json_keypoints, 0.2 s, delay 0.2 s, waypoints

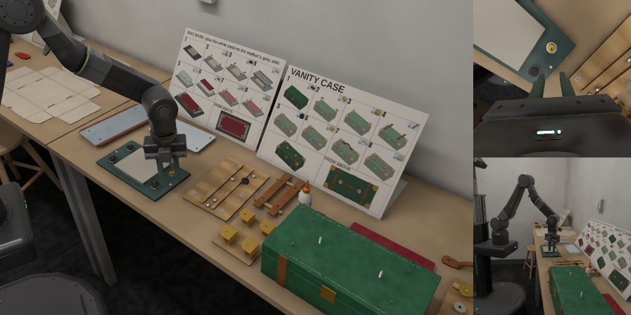R 558 -102 60, 0 0 -100, 92 -39 0, 30. Base. Camera 312 -955 834, 37 68 -64, 88 -48 0
{"arm": {"points": [558.1, -101.1, 179.6, 534.7, -91.8, 59.7, 580.8, -111.3, 59.6]}, "base": [0.0, 0.0, 0.000]}

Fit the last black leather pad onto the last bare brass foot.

{"arm": {"points": [645.9, -141.5, 179.4, 620.3, -141.3, 59.5, 670.3, -142.7, 59.2]}}
